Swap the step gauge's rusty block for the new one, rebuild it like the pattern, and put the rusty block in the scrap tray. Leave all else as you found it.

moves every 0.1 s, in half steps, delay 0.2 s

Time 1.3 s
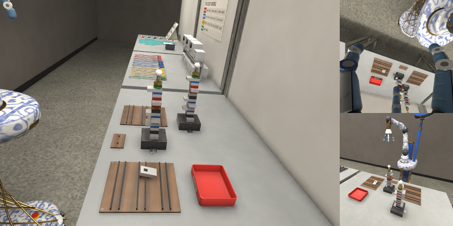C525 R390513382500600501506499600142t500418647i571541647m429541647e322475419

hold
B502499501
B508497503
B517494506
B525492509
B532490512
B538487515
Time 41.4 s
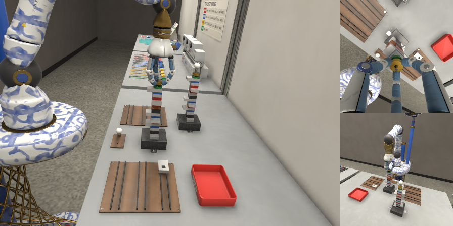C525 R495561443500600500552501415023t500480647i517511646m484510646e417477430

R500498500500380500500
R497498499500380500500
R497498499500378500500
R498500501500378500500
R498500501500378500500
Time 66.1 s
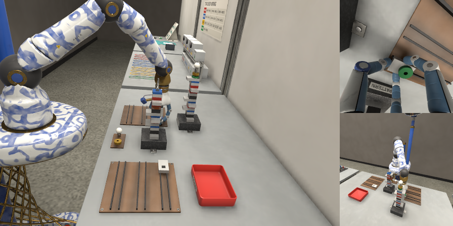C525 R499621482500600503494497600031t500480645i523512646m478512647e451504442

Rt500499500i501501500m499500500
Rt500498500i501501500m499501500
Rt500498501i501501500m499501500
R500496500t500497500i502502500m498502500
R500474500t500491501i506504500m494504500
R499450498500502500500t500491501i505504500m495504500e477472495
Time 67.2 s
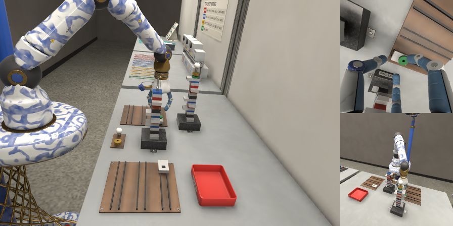C525 R496601479501600503509497600050t500468646i529517646m471517647e440492438

R468392463497548504500
R471394459497550504500
R478400451497552504500
R493412433497558504500
R507434417497560504500
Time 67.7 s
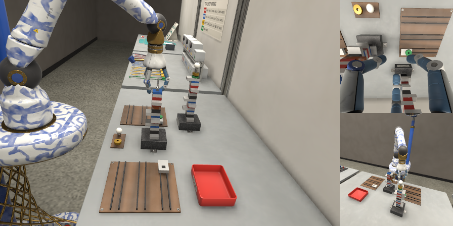C525 R488574468501600502551498586050t500467646i529517646m471517646e422479431

R525474411499554503500
R536512419499542503500
R529536445499526503500
R513542474498512501500
R501528493
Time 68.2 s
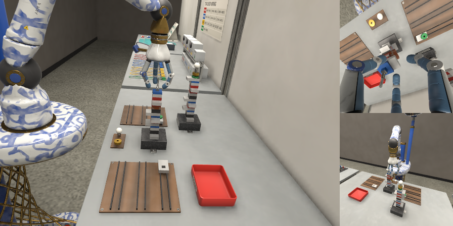C525 R494569449499600501581500558050t500467646i529517646m471517646e421478426

hold
R500500500500500500500
hold
R500500500t500502500i498499500m502499500
Rt500508500i493496500m506496500
R498500501498502501500t500511500i490494500m510495500
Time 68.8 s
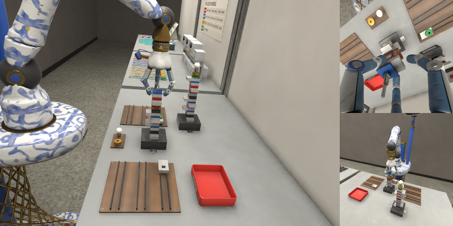C525 R494573448499600500582500557050t500468646i529516646m471517646e422479427

Rt500512500i490494500m510495500
R501500502t500498500i489494500m501500500
Rt500503498i498499499m503497498
Rt500508496i496498496m507494496
Rt500511496i496498496m509493496
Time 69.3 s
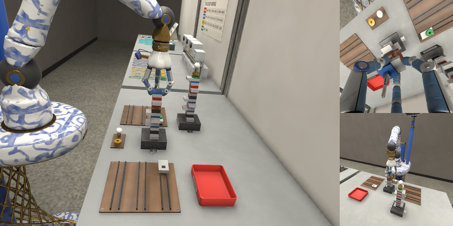C525 R494573448499600500583501556034t500473647i518510647m477514647e423479427

R500496500t500509497
R500484500
R500470500
R500448500t500510497i496497498m509492496
R502434499i495497498m509491496
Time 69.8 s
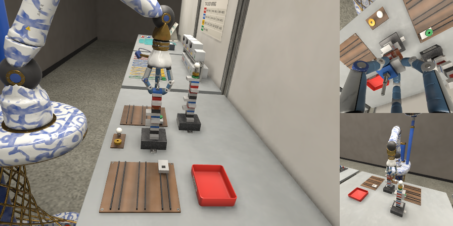C525 R494570448499600500583501556032t500475647i518510645m478514646e422479427

R501424497t500511496i494496497m510490495
R496428502i493496497m511489495
R482454521
R467490541
R457532555i494496498
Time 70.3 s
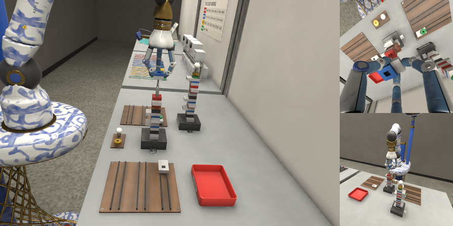C525 R492553451499600500583501556031t500475647i517510645m478514646e417477426

R453564560
R452582558
R454586557
R454586554t500511495m511488494
R456588553
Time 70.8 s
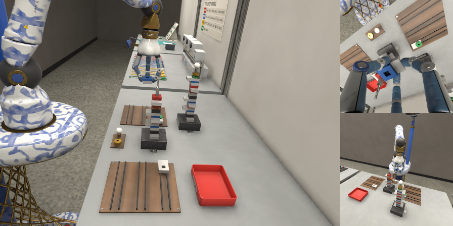C525 R480572466499600499583502556031t500475647i517510645m478514646e415477429

R459592550
R462594548
R463596545t500511496i496496498
R465596544
R467594541
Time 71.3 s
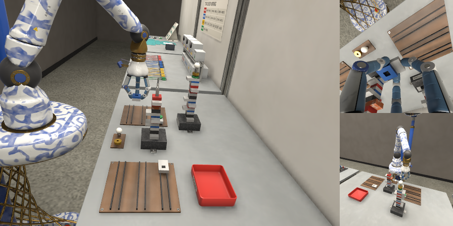C525 R470595477499600499583502556031t500475646i517510645m477513646e422481438

R470590537
R478572526
R485552515
R494526506
hold
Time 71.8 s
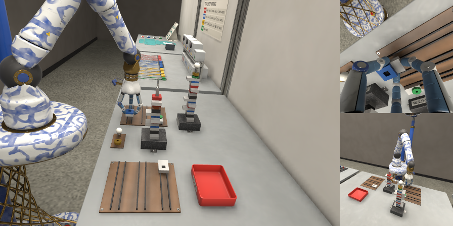C525 R463617485499600499583502556031t500475646i517510645m477513646e430489449

hold
Ri497497499m511488494
hold
hold
R500508500499498498500
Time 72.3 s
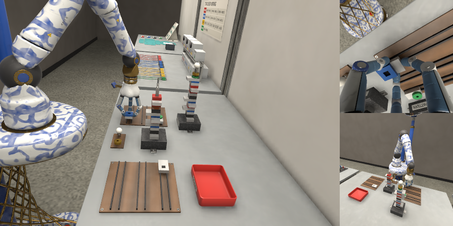C525 R463617486499600499583501556032t500475646i518510646m477513646e430489449

R500518500496496497500
R500520500
R502516499
R500510500
hold
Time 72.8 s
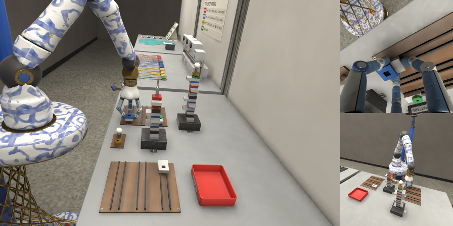C525 R463621485500600497582501557032t500475646i518510646m477513646e432491452

hold
R500500500
Rt500509497i498498499m508491496
R500502500t500503499i499499500m503497499
Rt500499500i501500500m499500500
Rt500499500i501501500m499501500
Rt500498500i502501500m498501500
Rt500498500i502501500m498501500
R500496500t500494500i507504500m495502500
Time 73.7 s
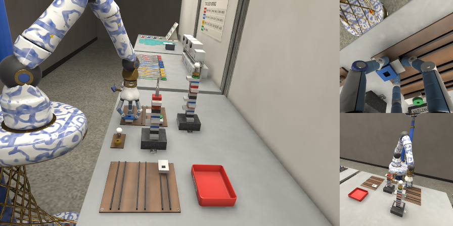C525 R463622486500600497582501557035t500473647i519510646m476515647e432492452

R500474500i508505501
R501448497500498500500i507505501m497501500
R504420491500494500500t500499500
R509400484500488500500i502501500
R514388476500482500500
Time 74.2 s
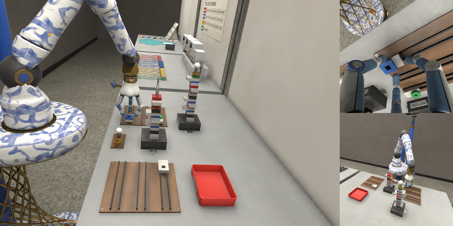C525 R464612485500600498581501559049t500467647i527516647m471516647e428487447

R517386473498480501500i501500500
R519386469498478501500
R520386471498478501500
R518384470499478503500
R518386470499476503500
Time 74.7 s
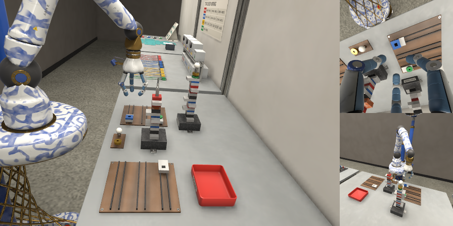C525 R468582478501600498569500573050t500467647i528516647m471516647e415477433

R520386471498476501500
R520386471500478500500
R522388465500476500500
R525392459498474501500
R535402447498474501500
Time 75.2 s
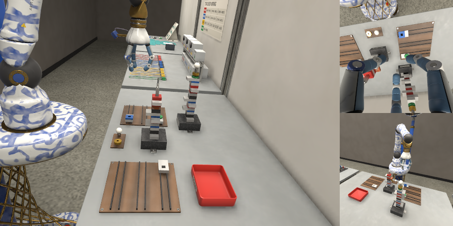C525 R474549469501600500550500587050t500467647i528516647m471516647e406474426

R544414435499474503500
R552440419499474503500
R559468411498474501500
R562504409498472501500
R558538414500472500500
